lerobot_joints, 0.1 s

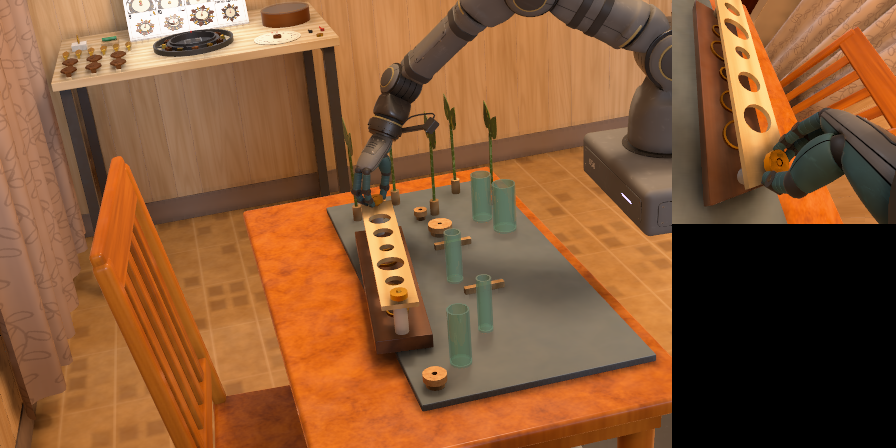R joints 9 52 -21 85 72 49 -109, 563 -120 113, 0 0 -100, 80 60 0, 21, tips 12 21 104, 17 55 105, 3 54 105. Torso joints 578. Base. Camera 752 1483 845, -6 -90 -43, -99 12 -11
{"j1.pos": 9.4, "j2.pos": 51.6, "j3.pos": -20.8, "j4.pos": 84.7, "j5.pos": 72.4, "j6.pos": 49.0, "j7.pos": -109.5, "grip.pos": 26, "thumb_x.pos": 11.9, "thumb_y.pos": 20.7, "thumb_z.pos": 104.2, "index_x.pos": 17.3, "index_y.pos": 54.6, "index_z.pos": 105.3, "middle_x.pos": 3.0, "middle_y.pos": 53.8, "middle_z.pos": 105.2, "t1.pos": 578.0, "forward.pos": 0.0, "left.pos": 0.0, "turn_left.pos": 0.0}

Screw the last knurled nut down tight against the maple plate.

{"j1.pos": 6.0, "j2.pos": 48.3, "j3.pos": -22.3, "j4.pos": 91.4, "j5.pos": 79.1, "j6.pos": 40.4, "j7.pos": -105.0, "grip.pos": 7, "thumb_x.pos": 13.8, "thumb_y.pos": 30.2, "thumb_z.pos": 102.3, "index_x.pos": 17.2, "index_y.pos": 48.1, "index_z.pos": 103.5, "middle_x.pos": 3.2, "middle_y.pos": 51.2, "middle_z.pos": 104.2, "t1.pos": 577.2, "forward.pos": 0.2, "left.pos": 0.1, "turn_left.pos": 0.0}
